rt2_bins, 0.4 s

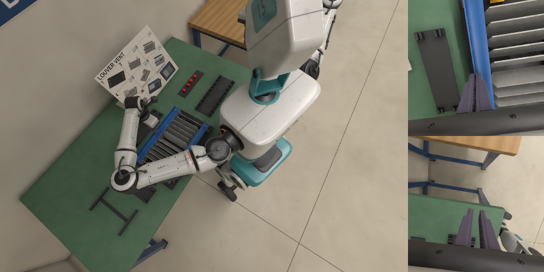R 438 -370 155, 0 -1 -100, -96 -27 1, 13. L 416 344 70, 0 -1 -100, -97 -26 0, 2. Base. Camera -96 371 929, 33 -21 -92, -67 -74 -7

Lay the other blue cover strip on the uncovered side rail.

0 128 128 128 128 128 128 229 128 128 124 129 128 128 227 128 128 128
